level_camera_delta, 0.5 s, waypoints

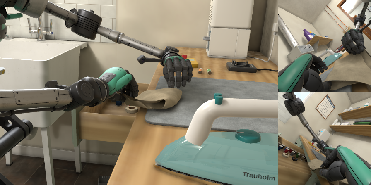R -35 266 808, 36 68 63, 34 -73 59, 0, tips 13 35 125, 17 50 125, 4 50 126, -13 48 122, -27 48 110. L 108 258 858, 4 65 -76, -1 76 65, 31, tips 15 -24 124, 21 -70 125, 4 -70 125, -13 -70 122, -28 -73 109. Camera 471, 1 31 95, 100 -3 0

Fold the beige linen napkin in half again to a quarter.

Rt504525490i502486494m501492496r500499500l500500500 L500505499500500500501t499501501i500499501m500500500r500500500l500500500
